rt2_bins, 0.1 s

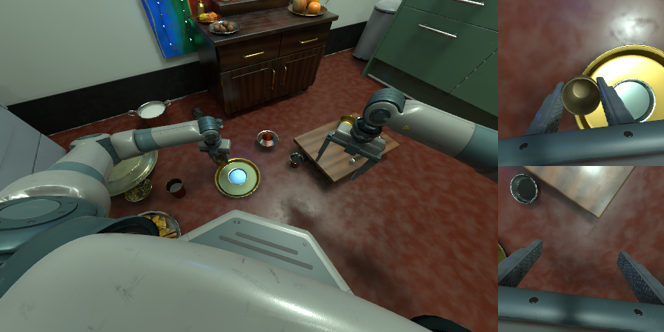R 539 -189 228, 0 1 -100, -34 -94 -1, 125. L 547 298 65, 17 4 -98, 20 -98 0, 52. Camera 121 21 741, 53 16 -83, 29 -96 0

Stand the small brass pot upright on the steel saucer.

0 128 128 128 128 128 128 5 125 119 128 128 128 126 172
